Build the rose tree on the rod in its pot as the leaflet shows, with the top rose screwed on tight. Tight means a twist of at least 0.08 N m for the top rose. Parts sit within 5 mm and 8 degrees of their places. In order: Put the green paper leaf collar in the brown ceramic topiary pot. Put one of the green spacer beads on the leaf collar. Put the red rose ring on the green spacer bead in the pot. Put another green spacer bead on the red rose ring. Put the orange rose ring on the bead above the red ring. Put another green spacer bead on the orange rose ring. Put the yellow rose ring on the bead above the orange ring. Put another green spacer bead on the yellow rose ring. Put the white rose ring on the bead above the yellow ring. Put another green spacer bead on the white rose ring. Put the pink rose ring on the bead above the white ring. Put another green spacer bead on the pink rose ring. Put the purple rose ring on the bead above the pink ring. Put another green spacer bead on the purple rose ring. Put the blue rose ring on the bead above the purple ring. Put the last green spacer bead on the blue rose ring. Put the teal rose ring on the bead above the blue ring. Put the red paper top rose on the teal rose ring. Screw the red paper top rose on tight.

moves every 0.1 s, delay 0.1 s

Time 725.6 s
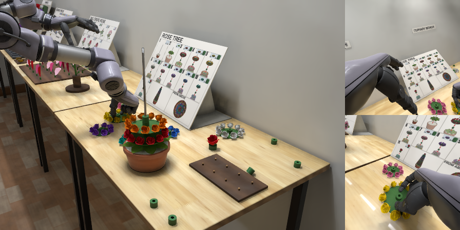C522 R454608519469593521562503578015t515525624i522567625m505543574r489540566l473537559e394523456 L417548566565575484426556463096t515512623i526395624m505394625r484394622l460398603e307524512

Ri500502501
hold
Ri500502501
R500501501t499498500i500502500
hold
Rt500498500
Ri500503500
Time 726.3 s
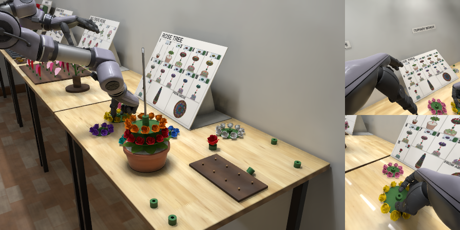C522 R454608520469593521562503578015t515525624i522567625m505543574r489540566l473537559e394523456 L417548566565575484426556463096t515512623i526395624m505394625r484394622l460398603e307524512

hold
Rt500498500
R499501502
Ri501504501
Rt500497500
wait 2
R500500501497500502500t499497501
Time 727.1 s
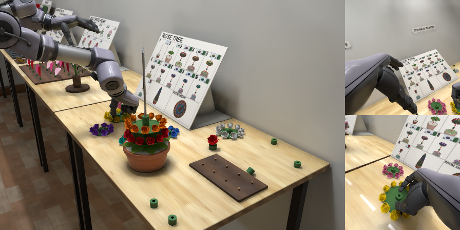C522 R454608520469593521562503578015t515526624i522568626m505543574r489540566l473537559e394523457 L417548566565575484426556463096t515512623i526395624m505394625r484394622l460398603e307524512

R500499502494500503500t499496501
R500500502495500502500
R499501502
hold
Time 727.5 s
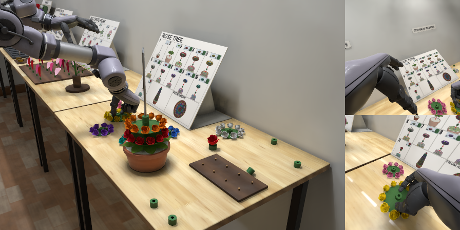C522 R454608520467593516562509578017t515524624i522568626m505543574r489540566l473537559e394522459 L417548566565575484426556463096t515512623i526395624m505394625r484394622l460398603e307524512

hold
Rt500498501
hold
Rt500501500i500500501
Rt500503500i500499500
R499501500t501513497i499488497m500500499r500500499l500500499
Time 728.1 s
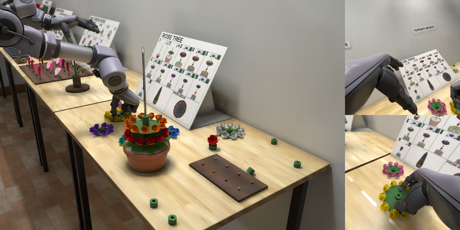C522 R453608520467593515562509578014t515526625i522567626m505543574r489540566l473537559e394522459 L417548566565575484426556463096t515512623i526395624m505394625r484394622l460398603e307525512

Rt502521494i499479493m500500497r500500497l500500497
Rt500499500i500500501m500500501r500500501l500500501
R499500501i501506502l500500501
R498500502t500493502i501507502m500500502r500500502
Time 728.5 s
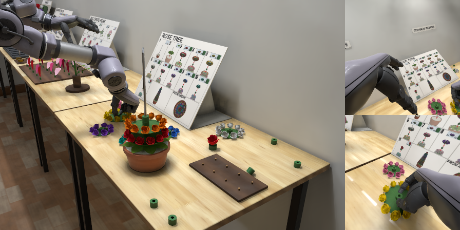C522 R453608521467593515562509578008t515530624i522563626m505543574r489540566l473537559e394522459 L417548566565575484426556463096t515512623i526395624m505394625r484394622l460398603e307525512

Rt500497501i500503500
R500500501
Rt500501500i500499500
Ri500499500
hold
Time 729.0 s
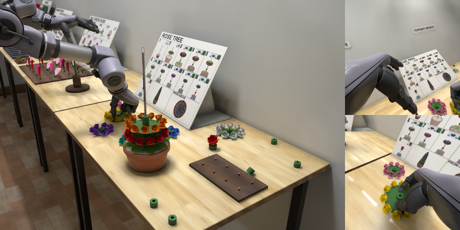C522 R453608521467593515562509578011t515528625i522565626m505543574r489540566l473537559e394522460 L417548566565575484426556463096t515512623i526395624m505394625r484394622l460398603e307524512

hold
R501500501
hold
R501500501
hold
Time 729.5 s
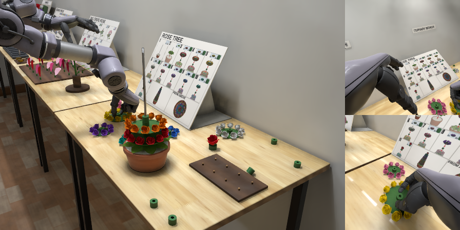C522 R453608521467593515562509578011t515528625i522565626m505543574r489540566l473537559e395521460 L417548566565575484426556463096t515512623i526395624m505394625r484394622l460398603e307524512

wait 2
R501500500t500503500i500497500
R501501500t500506500i500494500
Rt500506500
Rt500506500i499494500
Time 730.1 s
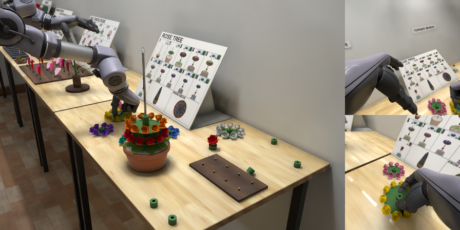C522 R454608522467593515562509578005t515532625i522560626m505543574r489540566l473537559e395521460 L417548566565575484426556463096t515512623i526395624m505394625r484394622l460398603e307524512

R500500500t500502499i500497499
Rt501506498i500494498m500500499r500500499
Rt501510496i499491496m500500497r500500497l500500498
Rt501510497
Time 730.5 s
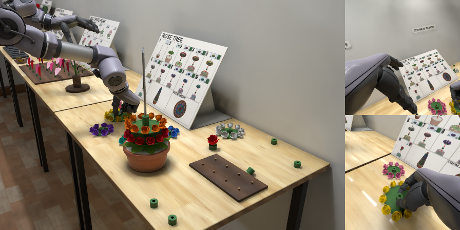C522 R454608521467593515562510578003t515533625i521559626m505543574r489540566l473537559e395521460 L417548566565575484426556463096t515512623i526395624m505394625r484394622l460398603e307525512

Ri499491497m500500497r500500497l500500497
Rm500500497r500500497
Rm500500497r500500497l500500498
Rm500500497r500500497l500500498
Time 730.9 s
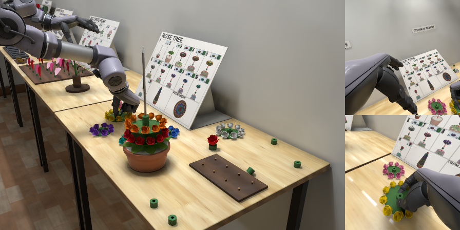C522 R454608521467593515562509578002t514534624i521559626m505544569r489540561l473537556e395521460 L417548566565575484426556463096t515512623i526395624m505394625r484394622l460398603e307524512

hold
Rm500500497r500501497l500501498
hold
Rt503509498m500500497r500501498l500501498
